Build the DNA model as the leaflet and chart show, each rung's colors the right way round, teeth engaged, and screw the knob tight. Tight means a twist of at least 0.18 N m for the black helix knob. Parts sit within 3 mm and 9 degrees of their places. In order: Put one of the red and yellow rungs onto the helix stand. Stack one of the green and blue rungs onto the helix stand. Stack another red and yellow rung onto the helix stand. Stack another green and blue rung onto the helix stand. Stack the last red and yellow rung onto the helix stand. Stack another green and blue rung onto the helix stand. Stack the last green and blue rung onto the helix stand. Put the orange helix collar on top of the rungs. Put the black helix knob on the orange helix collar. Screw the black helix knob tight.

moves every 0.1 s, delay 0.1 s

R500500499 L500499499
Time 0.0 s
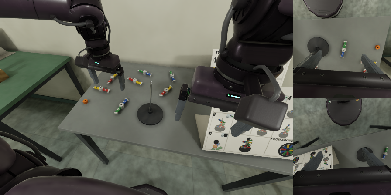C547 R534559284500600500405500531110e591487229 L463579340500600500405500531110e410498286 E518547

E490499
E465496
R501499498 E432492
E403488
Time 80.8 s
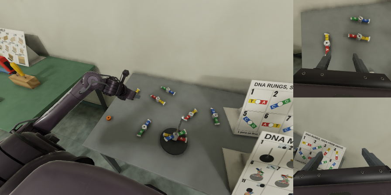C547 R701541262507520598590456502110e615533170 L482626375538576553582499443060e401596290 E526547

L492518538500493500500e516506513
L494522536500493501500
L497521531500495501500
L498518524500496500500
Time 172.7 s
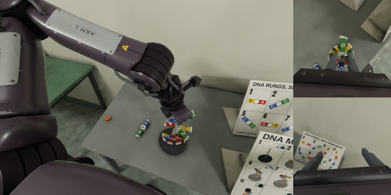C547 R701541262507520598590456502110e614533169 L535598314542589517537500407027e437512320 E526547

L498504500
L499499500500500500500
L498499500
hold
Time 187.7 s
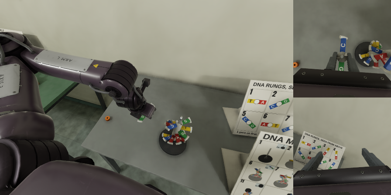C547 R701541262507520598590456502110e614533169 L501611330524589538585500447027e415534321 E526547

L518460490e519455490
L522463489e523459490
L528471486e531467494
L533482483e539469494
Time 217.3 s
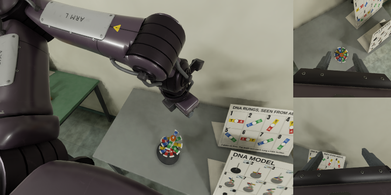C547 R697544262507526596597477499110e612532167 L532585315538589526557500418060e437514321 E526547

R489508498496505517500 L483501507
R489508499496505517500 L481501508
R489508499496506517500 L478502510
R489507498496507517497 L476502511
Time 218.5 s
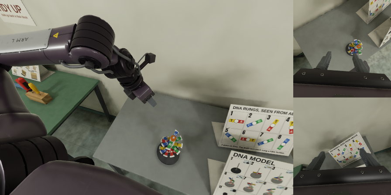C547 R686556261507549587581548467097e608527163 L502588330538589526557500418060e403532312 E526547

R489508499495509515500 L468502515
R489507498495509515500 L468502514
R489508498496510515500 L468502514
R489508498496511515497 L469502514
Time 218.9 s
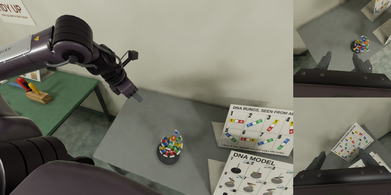C547 R682560260506556582562562453094e607526163 L488589336538589526557500418060e393541303 E526547

R490507498496511515500 L471502513
R490507498496510514500 L472503512
R489508499495511514500 L473503512
R489508499495511514496 L475502511
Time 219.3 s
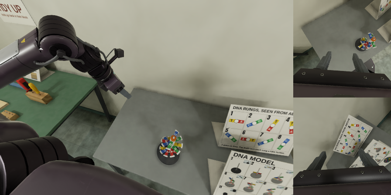C547 R678564260506563578538570440091e607526163 L476591342538589526557500418060e387549295 E526547

R490507498496510513500 L478502509
R491506498496510511500 L481501508
R491506498496511511500 L483501507
R491507498496511512500e501501501 L484501507e497499493
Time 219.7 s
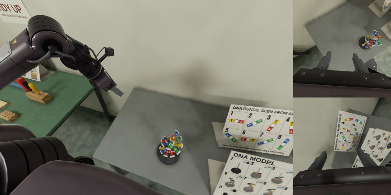C547 R675567260506569572514571431087e607526163 L467591347538589526557500418060e384553290 E526547

R490508498496512513497e503503502 L485501506e497497493
R490508498496513513500 L487502504
R490507498496513512500 L490500504
R490507498495513512500 L494500502
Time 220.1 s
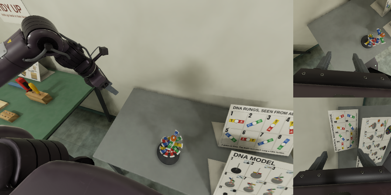C547 R671571259505574567487567427084e608527163 L462592349538589526557500418060e383553287 E526547

R492506498496510509500 L497500500
R495503498498505504500
hold
L499499499
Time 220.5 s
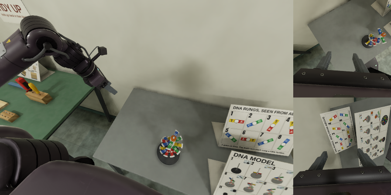C547 R669573258505578563471561426084e608527163 L461592350538589526557500418060e382554286 E526547

R499499499
R497501499499503502497
R493505499497509507500
R491507498496513510500
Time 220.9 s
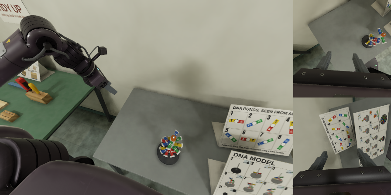C547 R668573258505579561466559427084e608527164 L461592350538589526557500418060e382554286 E526547

R490508497496514511500
R490507498496514511500
R490507498495515510496
R490508497495515510495
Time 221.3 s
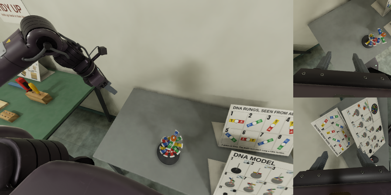C547 R664577258505583555442547433077e609529164 L461592350538589526557500418060e383554286 E526547

R489508497495515510500
R490508497495515509500
R490508497495516509500e501496504
R490507498496516509496e499491504
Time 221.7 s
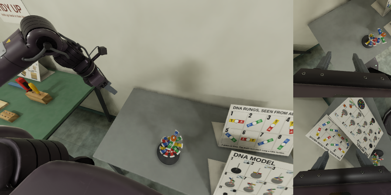C547 R660581257504588547422533447076e611529166 L461592350538589526557500418060e383554286 E526547

R489507498496516508500e498488505
R490507497495516508500e499489505
R490507497495516508500e501493506
R490507498495516507497e502496505
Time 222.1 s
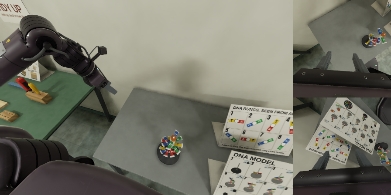C547 R656584256504592540408518466072e610525167 L461592350538589526557500418060e383554286 E526547

R490508498495516507500e503496506
R490508497495516507500e502495506
R490508497496517506500e499490507
R490507497495517506496e499489507
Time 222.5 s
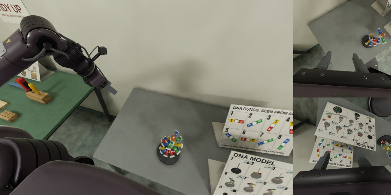C547 R652588256503595532401507490069e610523169 L461592350538589526557500418060e382553286 E526547

R490506497495517506500e501492508
R490507497495517505500e502495508
R490507497495517505500e502495508
R491507497495517505497e502493509
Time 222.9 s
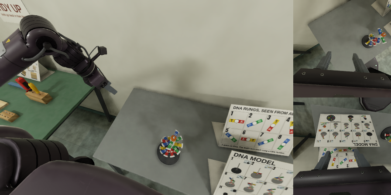C547 R648591255502597524401499516065e610519172 L461592350538589526557500418060e383554286 E526547

R491507497495517504500e499488510
R490507497495517504500e499488510
R489507497495518504500e502494510
R490507498495518503497e504499509
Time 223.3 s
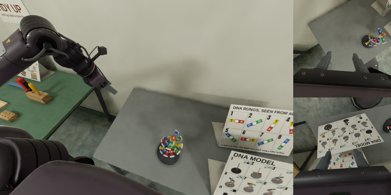C547 R644595254501599516409495542062e610515176 L461592350538589526557500418060e383554286 E526547

R491507497495518502500e501494511
R491507497495517502500e499489512
R490507497495517502500e502493512
R490507498495517502497e504499510
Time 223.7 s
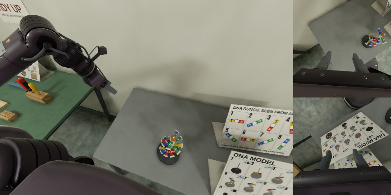C547 R640598253501600507424496565059e610512180 L461592350538589526557500418060e383554286 E526547

R492506497496516501500
R493505498496513501500
R495503498497509501500
R497502498498506500500
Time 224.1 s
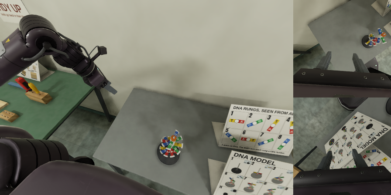C547 R637601253500600500440500580056e612512184 L461592350538589526557500418060e383554286 E526547

hold
hold
hold
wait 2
R501500498
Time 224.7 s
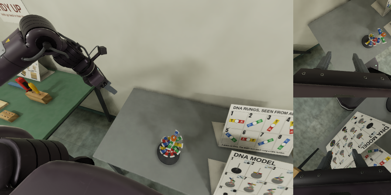C547 R637601253500600499443501582056e612512185 L461592350538589526557500418060e383554286 E526547

hold
hold
hold
B501498503
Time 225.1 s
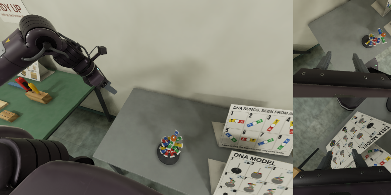C547 R637601252500600499443501582056e612512185 L461592350538589526557500418060e383554286 E526547

B505491511
B510481523
B515472535
L506499499500500501500 B520464546
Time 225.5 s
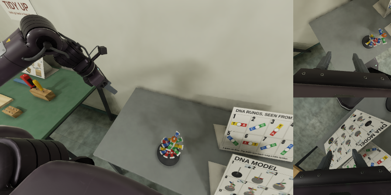C547 R638600253501600499443501582056e613512183 L462592350538589526557499418060e384554288 E526547

B525457555
L501499499 B528451563
B531447568
B533444572
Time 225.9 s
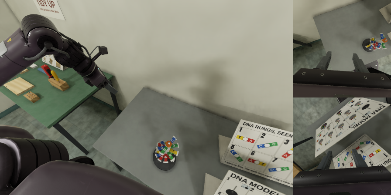C547 R637601253500600499443501582056e608512182 L461592350537589526557500418060e382553290 E526547

B534444573
B533444573
B532446570
B530449566
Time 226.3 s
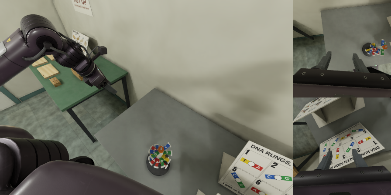C547 R637601253500600499443501582056e608512182 L461592350537589526557500418060e381553290 E526547

B526455559
B522461550
B518468540
B513477530
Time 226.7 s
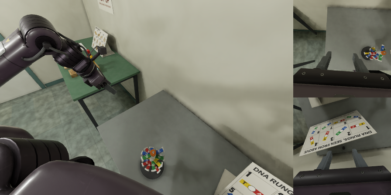C547 R636601253500600499443501582056e609512183 L460592350537589526557500418060e380554288 E526547

B507487518
hold
hold
hold
